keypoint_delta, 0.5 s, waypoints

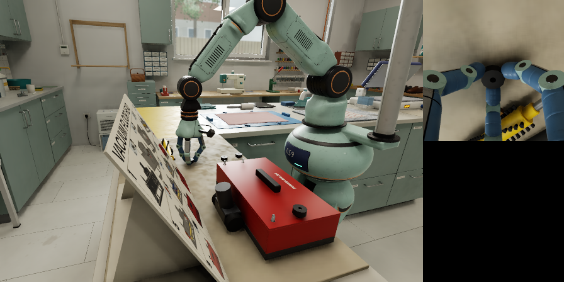R -71 327 736, 0 100 0, -90 0 -44, 21, tips 0 -19 146, 16 9 146, -15 8 146. Base. Camera 353, 1 33 94, 100 -2 0

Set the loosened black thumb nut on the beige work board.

R500501500519499509482499491t500490500i509505500m490506500 B500500500
